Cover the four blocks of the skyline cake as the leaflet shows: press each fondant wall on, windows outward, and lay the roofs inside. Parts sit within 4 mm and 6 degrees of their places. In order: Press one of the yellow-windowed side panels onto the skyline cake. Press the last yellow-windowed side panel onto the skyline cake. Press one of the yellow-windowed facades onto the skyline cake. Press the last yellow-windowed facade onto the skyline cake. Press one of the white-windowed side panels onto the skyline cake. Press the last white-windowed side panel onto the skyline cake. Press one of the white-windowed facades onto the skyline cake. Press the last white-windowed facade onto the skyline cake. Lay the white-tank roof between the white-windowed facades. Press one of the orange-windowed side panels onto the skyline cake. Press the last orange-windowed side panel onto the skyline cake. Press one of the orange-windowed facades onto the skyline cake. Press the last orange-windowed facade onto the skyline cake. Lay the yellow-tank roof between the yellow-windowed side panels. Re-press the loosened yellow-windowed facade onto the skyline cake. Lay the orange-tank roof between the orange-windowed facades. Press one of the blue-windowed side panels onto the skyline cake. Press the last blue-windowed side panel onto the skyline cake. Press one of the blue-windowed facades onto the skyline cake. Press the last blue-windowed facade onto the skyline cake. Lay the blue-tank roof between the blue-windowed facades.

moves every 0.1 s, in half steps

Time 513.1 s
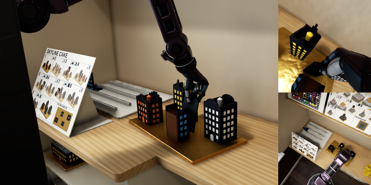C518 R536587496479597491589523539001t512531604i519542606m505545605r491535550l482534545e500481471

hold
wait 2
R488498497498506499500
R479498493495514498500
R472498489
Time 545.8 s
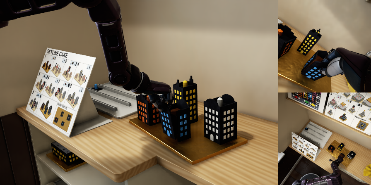C518 R512588483523597512589474538001t513531605i520543606m506545605r492535550l482534545e471493438

hold
hold
R501496504
R507494507502500498500
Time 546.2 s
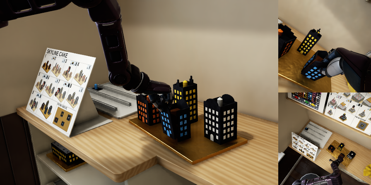C518 R512588483523597512589474538001t513531604i521543606m506545605r492535550l482534545e471493438

R512494511503500496500
R514498511503500495500
R512502511503500495500
R508504510503500495500
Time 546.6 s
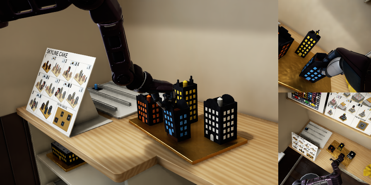C518 R515587485525596514588471537001t513531604i521543606m506545605r492535550l482534545e472494439

R505506505
R501510504
R500512502
R498510502
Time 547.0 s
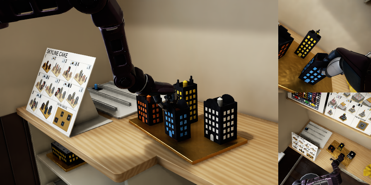C518 R516589486527595515588470537001t513531604i521543606m506545605r492535550l482534545e472496440

hold
hold
hold
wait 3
R500500500
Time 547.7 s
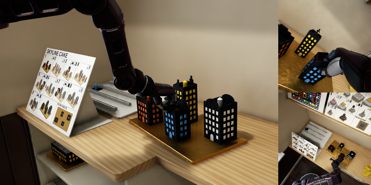C518 R516590486527595515588470537001t513531604i521543606m506545605r492535550l482534545e472497440

R500502500
R502502502
R502500502
R501498504
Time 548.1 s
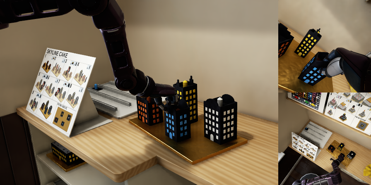C518 R517591486527595515588470537001t513530604i521543606m506545605r492535550l482534545e472497441

R501498504
R501498504
R504498503
hold
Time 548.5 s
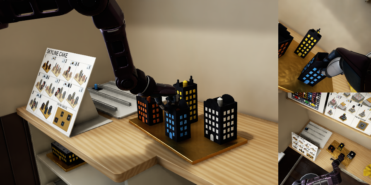C518 R517590486527595515588470537001t513529605i520542605m506544605r492535550l482534545e472497441

hold
Ri499498499
hold
Rt501508498
Ri500499500
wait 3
R500500502t500504499i500499500m500500499
R498500502t500501500i500499500m500499500
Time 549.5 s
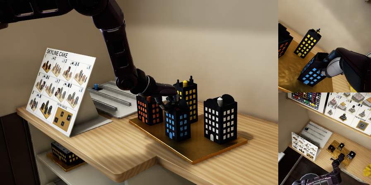C518 R517590486527595515588470537002t513528605i521542606m506544604r492535550l482534545e472497441

Rt500498500i500503500m500502500
Rt500496500i500506501m500504501
Rt500496500i500505500m500505500
R496500501
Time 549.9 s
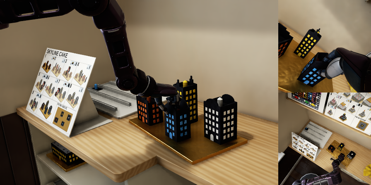C518 R518591486527595515588470537011t513524605i520547606m506548605r492535550l482534545e472497441

Rt500501500i500505499m500503500r500500502l500500501
Rt500503500r500500503l500498502
Rl500499502
Rt500499499i500504500m500504500
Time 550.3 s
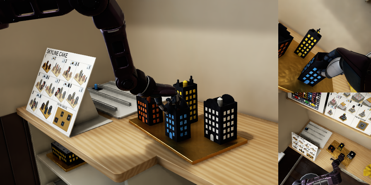C518 R517591486527595515588470537012t513526605i520551605m506550605r492535552l482533546e472498441

Rr500500502l500500501
Rl500500501
Rl500500501
Rt500496500i500504500m500504500r500499501l500500501
Rr500499502l501500502
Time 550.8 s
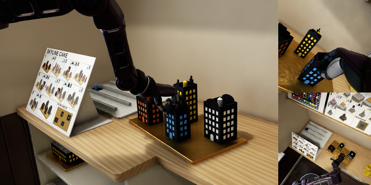C518 R517591486527595515588470537017t513524604i520554605m506554605r492535554l482533548e472497441

hold
hold
hold
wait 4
R498476500
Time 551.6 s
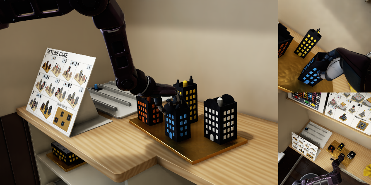C518 R517591486527595515588470537024t513521604i520558605m506558605r492534556l482533549e472497441

R500452502t500495500i499505500m500505500
R500434500
R498432500500498500500i500504500
R498444500498490500500
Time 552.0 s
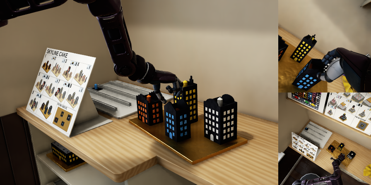C518 R518580486527595515588470537033t513517604i520562605m506562605r492534556l482533550e471490436

R498458502498482502500
R499468504497472504500
R499470504495464503500
R498472502495462503500
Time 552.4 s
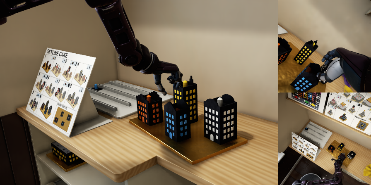C518 R518573486522596517579472555034t513516604i520563605m506562605r492534556l482533550e468485430

R498472500495462503500
R496476501495464503500
R491480504493466503500
R484484509494470501500
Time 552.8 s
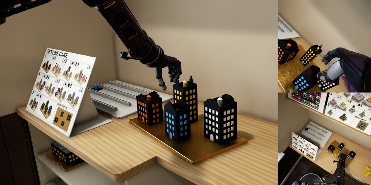C518 R517569486516597517565476573034t513516604i520563605m506562605r492534556l482533550e467486423

R477486514496472501500
R465492519496472501500
R454496527496470501500
R441498537496466501500
